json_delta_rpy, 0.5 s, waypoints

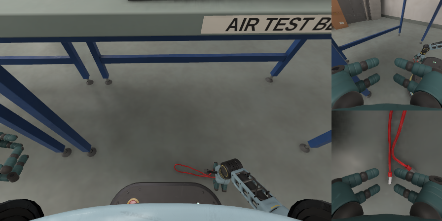R 266 -271 43, 0 0 -100, 99 -13 0, 25, tips 19 -21 109, 19 21 109, -19 22 109, -19 -21 109. L 264 362 538, 67 -66 -34, -70 -71 0, 26, tips 19 21 109, 19 -21 109, -19 -21 109, -19 21 109. Base. Head 0 57. Camera 120 0 925, 54 0 -84, 0 -100 0

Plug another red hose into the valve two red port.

{"right": {"position": {"x": 9.4, "y": -0.6, "z": -17.7}, "rotation": {"roll": -0.1, "pitch": -0.2, "yaw": 0.0}, "thumb": {"thumb_x": 0.0, "thumb_y": 0.0, "thumb_z": 0.1}, "index": {"index_x": 0.0, "index_y": 0.5, "index_z": 0.1}, "middle": {"middle_x": 0.0, "middle_y": -0.1, "middle_z": 0.0}, "ring": {"ring_x": 0.0, "ring_y": -0.3, "ring_z": 0.2}}, "left": {"position": {"x": 0.0, "y": 0.0, "z": -0.3}, "thumb": {"thumb_x": 0.0, "thumb_y": -0.1, "thumb_z": -0.1}, "index": {"index_x": 0.0, "index_y": -0.6, "index_z": 0.0}, "middle": {"middle_x": 0.0, "middle_y": -0.4, "middle_z": -0.1}, "ring": {"ring_x": 0.0, "ring_y": 0.4, "ring_z": -0.1}}, "base": {"forward": -0.2, "left": 0.1, "turn_left": 0.0}, "head": {"pan": -0.1, "tilt": -0.1}}
